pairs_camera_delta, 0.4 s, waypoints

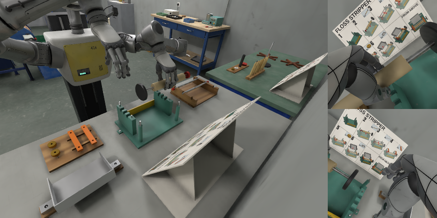R -173 -155 581, -8 78 62, 67 50 -55, 104, tips 9 -10 133, 25 112 135, 7 113 135, -11 113 131. L 0 -115 746, -6 77 63, -65 -51 56, 19, tips 16 -36 134, 25 -72 135, 6 -72 135, -11 -75 131. Base. Camera 554, 7 -78 -62

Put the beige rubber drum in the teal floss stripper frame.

R: rotation rx=+0.0 ry=+0.1 rz=-0.1 | L: position x=-90 y=+40 z=-45 rotation rx=-0.7 ry=-1.7 rz=-0.1 grip=-14 thumb thumb_x=+1 thumb_y=-26 thumb_z=-11 index index_x=-3 index_y=+15 index_z=-4 middle middle_x=+0 middle_y=+9 middle_z=-3 ring ring_x=+0 ring_y=+4 ring_z=-1 | base forward=+0 left=+0 turn_left=+0.0
